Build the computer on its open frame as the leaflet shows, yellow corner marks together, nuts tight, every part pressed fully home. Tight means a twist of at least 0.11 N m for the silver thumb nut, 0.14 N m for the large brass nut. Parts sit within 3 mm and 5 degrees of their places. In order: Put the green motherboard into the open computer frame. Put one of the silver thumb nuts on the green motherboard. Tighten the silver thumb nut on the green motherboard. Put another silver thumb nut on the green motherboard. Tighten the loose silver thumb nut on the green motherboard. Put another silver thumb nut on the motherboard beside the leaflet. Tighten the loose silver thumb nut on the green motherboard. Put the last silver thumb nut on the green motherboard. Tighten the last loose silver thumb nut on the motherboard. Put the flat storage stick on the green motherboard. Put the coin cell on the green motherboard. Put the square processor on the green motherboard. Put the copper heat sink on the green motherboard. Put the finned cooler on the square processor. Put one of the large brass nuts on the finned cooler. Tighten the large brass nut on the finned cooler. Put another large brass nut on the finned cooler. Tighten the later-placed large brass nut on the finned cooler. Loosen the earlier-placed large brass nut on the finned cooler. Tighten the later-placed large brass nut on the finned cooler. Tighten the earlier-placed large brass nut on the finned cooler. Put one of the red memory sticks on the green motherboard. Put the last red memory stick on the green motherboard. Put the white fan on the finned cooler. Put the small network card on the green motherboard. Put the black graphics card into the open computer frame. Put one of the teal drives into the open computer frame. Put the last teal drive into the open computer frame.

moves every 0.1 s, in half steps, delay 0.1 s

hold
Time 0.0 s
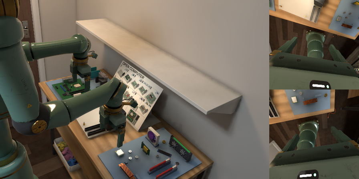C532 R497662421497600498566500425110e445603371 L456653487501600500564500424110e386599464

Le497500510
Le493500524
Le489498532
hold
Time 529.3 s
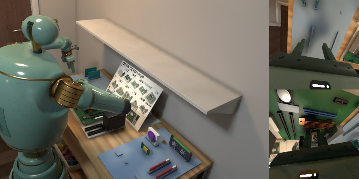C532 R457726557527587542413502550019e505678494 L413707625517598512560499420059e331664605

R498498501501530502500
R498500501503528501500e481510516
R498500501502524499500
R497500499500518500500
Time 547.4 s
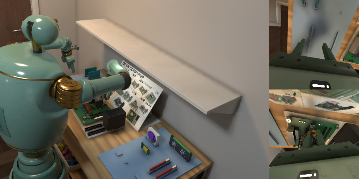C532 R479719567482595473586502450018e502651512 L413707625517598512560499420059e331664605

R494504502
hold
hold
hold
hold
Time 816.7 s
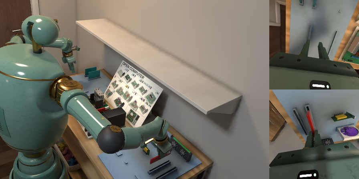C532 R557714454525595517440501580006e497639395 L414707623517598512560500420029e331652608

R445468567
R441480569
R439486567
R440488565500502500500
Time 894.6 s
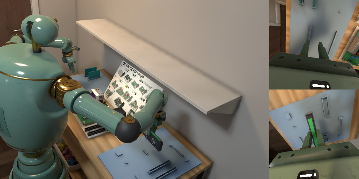C532 R544700475502600498582499558018e511640409 L414707623517598512560500420029e331652608

R445482546
R445482546
R447482545
R447482545
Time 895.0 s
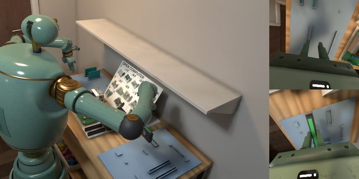C532 R532697485502600498582499558018e514640413 L414707623517598512560500420029e331652608

R447482545
R449484544e522490539
R446492547
R445498552
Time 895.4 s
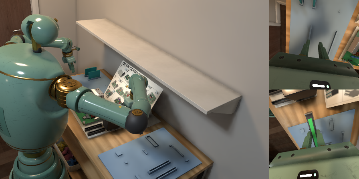C532 R521693495502600498582499558018e518639420 L414707623517598512560500420029e331652608

R443500553
R441498552
R441496552e521488569
R439496552
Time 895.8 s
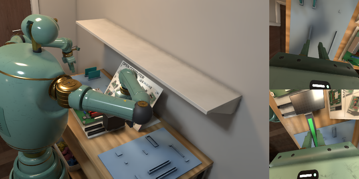C532 R508694507502600498582500558018e523638433 L414707623517598512560500420029e331652608

R440496554
R439498552
R438498544
R437498536
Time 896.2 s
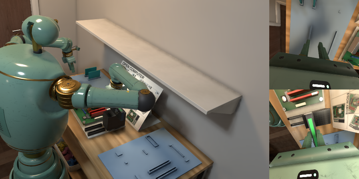C532 R495694518502600498582500558018e527636451 L414707623517598512560500420029e331652608

R435498530
R434500528
R435500530
R437500531
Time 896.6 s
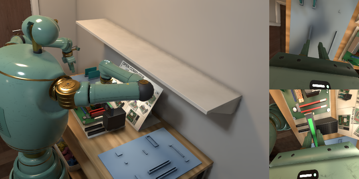C532 R480694525502600498582500558018e526633467 L414707623517598512560500420029e331652608

R437500531
R435500532
R433498533
R435500532
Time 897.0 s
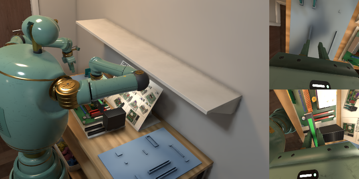C532 R466694532502600498582500558018e522631484 L414707623517598512560500420029e331652608

R446508532
R458516536
R463522536
R462522534e472526543
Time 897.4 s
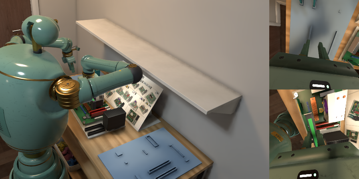C532 R455697540502600498582500558018e514631498 L414707623517598512560500420029e331652608

R462522534
R463524532
R477532522
R491540514
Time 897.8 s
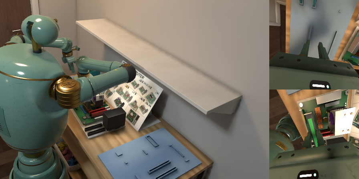C532 R447703547502600498582500558018e507636508 L414707623517598512560500420029e331652608

R497544508
R496542506
R497534503
R498524501
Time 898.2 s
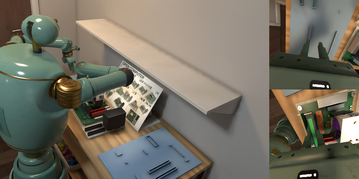C532 R445713549502600498582500558018e505643510 L414707623517598512560500420029e331652608

R500510500
R499502498
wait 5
R500500500
R498504501500502500500
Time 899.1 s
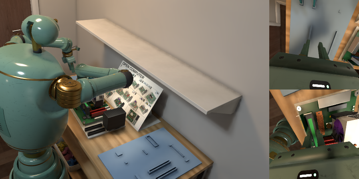C532 R445715549502600498582500558018e505646511 L414707623517598512560500420029e331652608

R496506501
R498506501
R497502499498500501500
hold
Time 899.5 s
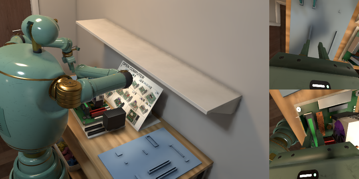C532 R445717550502600498582500557018e504647511 L414707623517598512560500420029e331652608

hold
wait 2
R500500500
R500502500
R499502498
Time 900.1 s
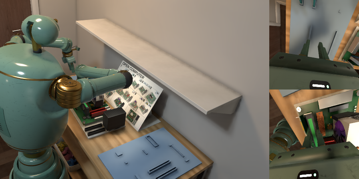C532 R445717550501600497582501557018e504647511 L414707623517598512560500420029e331652608

R499502498
R499502498
hold
R499502498
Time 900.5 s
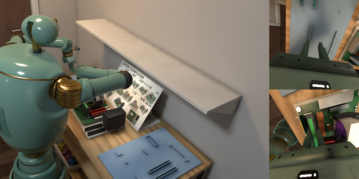C532 R445718550501600497582500557018e504648511 L414707623517598512560500420029e331652608

hold
R498502501
hold
R498502501
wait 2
R498504501
hold
R498506501
hold
R498506501
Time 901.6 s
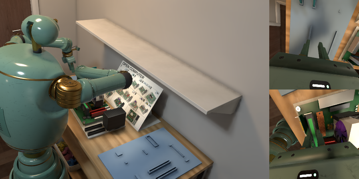C532 R445718549502600497582500557018e504648511 L414707622517598512560500420029e331652608

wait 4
R500506500
R500508500
R500510500
hold
hold
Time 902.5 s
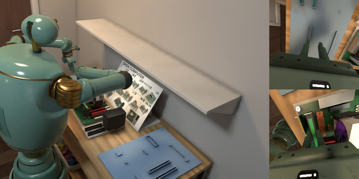C532 R445718549501600497582501557018e504648511 L414707622517598512560500420029e331652608

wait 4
R500512500
hold
R500512500
R500510500
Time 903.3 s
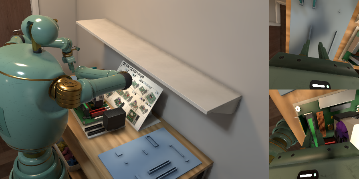C532 R445719549501600497582501557018e504649511 L414707622517598512560500420029e331652608

R500510500
hold
hold
hold
hold
R500512500
R500514500
R500516500
R500518500
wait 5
R501514502
R501512502
R501508502
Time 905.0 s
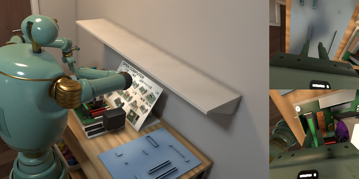C532 R445719549501600498582500557018e504649511 L414707622517598512560500420029e331652608

R501506502
R501502502
R501500502
R501496502
R501494502
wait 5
R500494500501500497515
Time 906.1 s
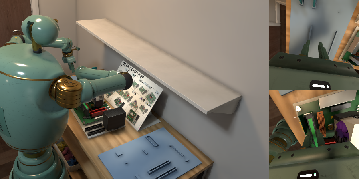C532 R445719549501600497582501557018e504649511 L414707623517598512560500420029e331652608

R500494500501500497510
hold
R500500500
hold
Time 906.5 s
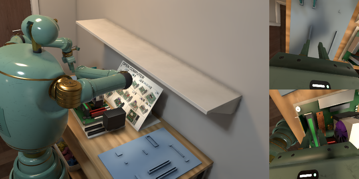C532 R445718549502600498582500557028e504648511 L414707623517598512560500420029e331652608

hold
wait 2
R499490498 L506500504
R499478498 L513502510
R499460498 L519502516
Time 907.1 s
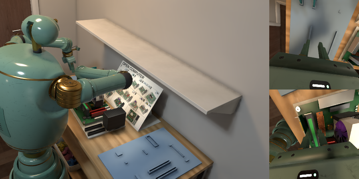C532 R445718549502600498582500557028e504648511 L415707623517598512560500420029e332652608

R506450493e509468494 L526502522502500499500
R530462477 L529504525
R555478461 L530506527
R566486454 L528506528501500497500
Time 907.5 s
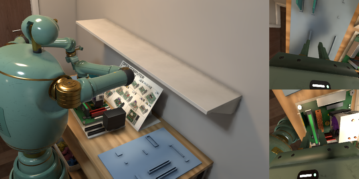C532 R448709547502600498582500557028e507642508 L420708628517598512560500420029e337654610

R566486454 L528506528
R562486456 L527506526
R562484456 L529506525
R564484455 L529506523
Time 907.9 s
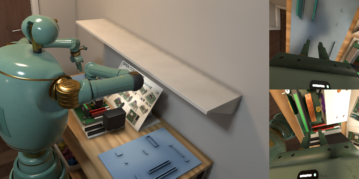C532 R462706538501600498582500557028e518639493 L426710634518598512560499420029e344656611

R566486454e529502417 L527506524502500499500
R568492456501500502500 L528506528
R568498454506500504504 L530508527
R568498454508500503500 L529506525501500497500
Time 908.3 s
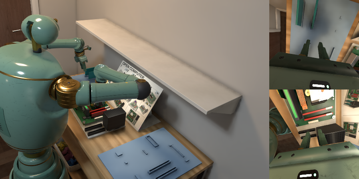C532 R477703528501600499582500557028e525639474 L433711640518598513560499420029e352657612

R565496453506500504497 L527504526
R563496453506498504500 L527504526
R563498453508498503500 L530506527502500499500
R565500453508500503500 L530506527
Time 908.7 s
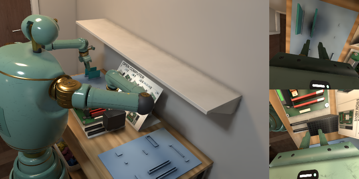C532 R492703518497600505582500558029e527641450 L439713646519597513560499420029e361658611

R564502451506500504503 L527506526502500499503
R554504453509500505500 L527508526
R544506454509500505503 L527508526502500499496
R538508455509500505500 L523504521
